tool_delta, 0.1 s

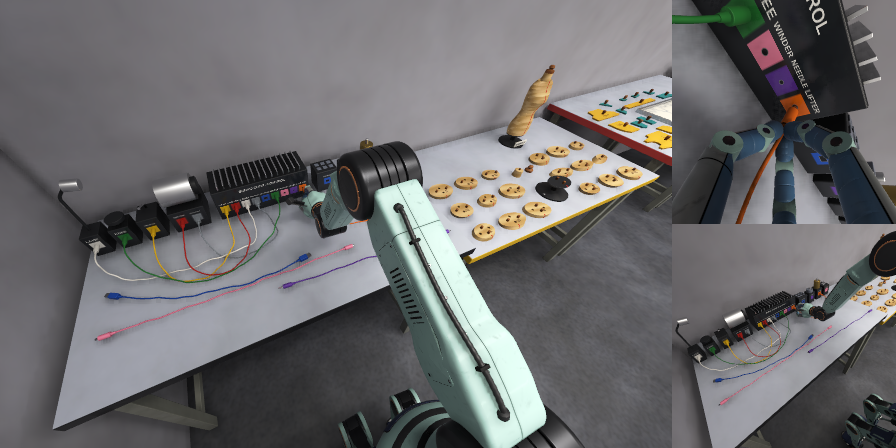R -101 633 703, -34 37 86, 70 -51 50, 3, tips 0 -10 148, 7 4 147, -9 6 148. Base. Camera 681, 0 75 67, 100 0 0

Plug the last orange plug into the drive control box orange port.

R501501501500500500497t500504498i500499500m502499499 B500500500
